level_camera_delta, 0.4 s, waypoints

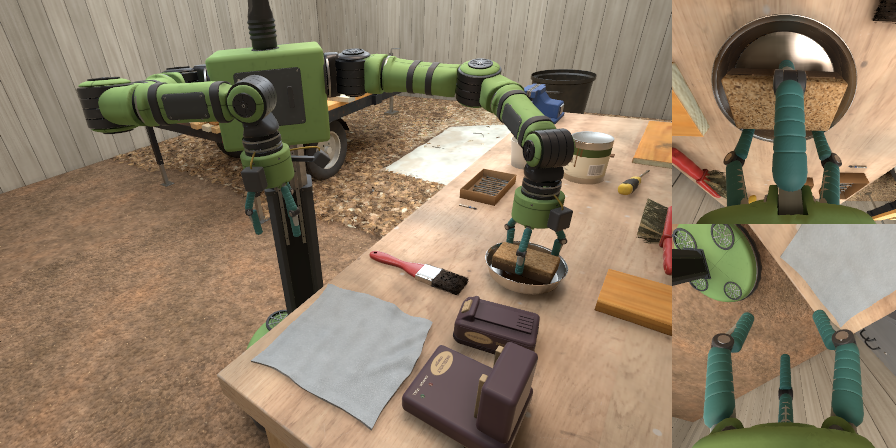R -128 362 643, 6 100 1, 68 -4 -74, 74. L 347 487 661, 0 100 0, -99 0 15, 86. Camera 529, -4 50 87, 100 8 0

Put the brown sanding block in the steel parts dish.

R500500500 L501509500500500500492
